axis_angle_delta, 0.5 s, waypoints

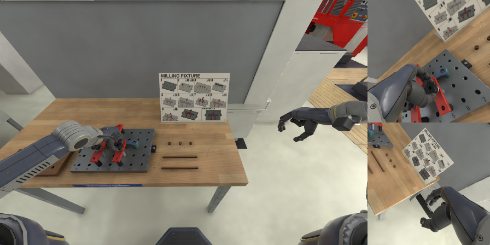R 434 -397 1093, 0 0 -100, 90 44 0, 41, tips 15 19 124, 24 74 125, 7 75 126, -10 40 66, -21 39 60. L 470 303 965, -1 0 -100, -100 2 1, 25, tips 16 -25 124, 25 -65 125, 6 -66 125, -10 -40 61, -21 -40 55. Base. Head 0 46. Camera 114 0 1480, 70 0 -72, 0 -100 0

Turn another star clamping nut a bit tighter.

right position: 0.0 0.0 0.0; gripper: 4.1; thumb: 0.0 0.0 0.0; index: 0.0 0.0 0.0; middle: 0.0 0.0 0.0; ring: 0.0 0.0 0.0; little: 0.0 0.0 0.0
left position: -0.1 0.0 0.1; rotation: 0.00 0.00 -1.00 42.1; gripper: 1.0; thumb: 0.0 -1.6 -0.4; index: -0.2 0.9 -0.2; middle: 0.0 0.8 -0.2; ring: 0.0 -0.1 -0.4; little: 0.0 -0.1 -0.3
base: 0.0 0.0 0.0
